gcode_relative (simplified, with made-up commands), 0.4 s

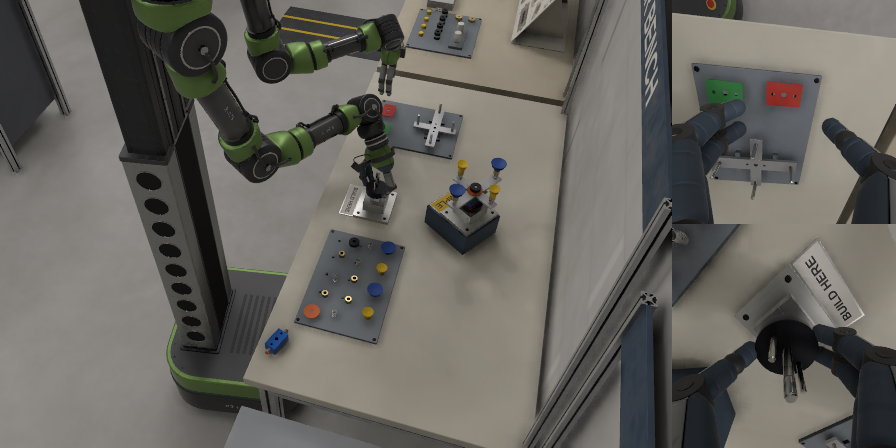R 437 63 87, 0 -1 -100, -71 70 -1, 48, tips 0 -31 144, 12 33 147, -12 34 147. L 439 477 128, 0 0 -100, 17 99 0, 71, tips 0 45 146, 12 -43 147, -12 -43 147. Base. Camera 465 -1168 1374, -7 64 -76, 99 12 1

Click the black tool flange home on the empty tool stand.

T1 G91 G1 X0.1 Y2.3 Z-6.9 A0.1 B0.0 C0.2 S33.2
T2 G91 G1 X0.0 Y0.0 Z0.0 A0.0 B0.0 C0.0 S71.6
